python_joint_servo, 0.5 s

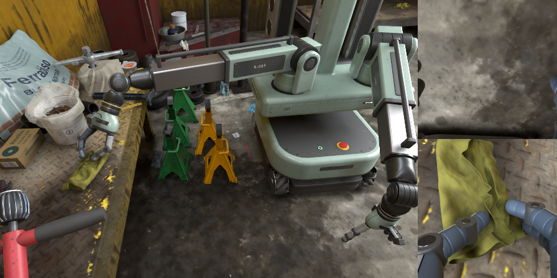R joints 76 92 216 33 -57 24, 351 -892 468, 59 -43 -68, -41 -89 21, 25, tips 0 -6 144, 12 26 147, -12 45 147. L joints -20 72 157 0 -72 110, 566 -18 196, 0 0 -100, 0 -100 0, 126, tips 0 75 145, 12 -74 147, -12 -74 147. Torso joints 106. Camera 916 -546 1024, -73 3 -68, 8 100 -4
right.servo_j([1.320, 1.603, 0.216, 0.581, -0.994, 0.426])
right.gripper.move(0.025)
right.move_thumb(0.000, -0.006, 0.144)
right.move_index(0.012, 0.026, 0.147)
right.move_middle(-0.012, 0.045, 0.147)
left.servo_j([-0.349, 1.262, 0.157, -0.001, -1.262, 1.920])
left.gripper.move(0.126)
left.move_thumb(0.000, 0.075, 0.145)
left.move_index(0.012, -0.074, 0.147)
left.move_middle(-0.012, -0.074, 0.147)
torso.move(0.106)

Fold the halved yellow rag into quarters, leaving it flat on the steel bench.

right.servo_j([1.304, 1.604, 0.210, 0.534, -0.955, 0.252])
right.gripper.move(0.031)
right.move_thumb(0.000, -0.007, 0.145)
right.move_index(0.012, 0.037, 0.147)
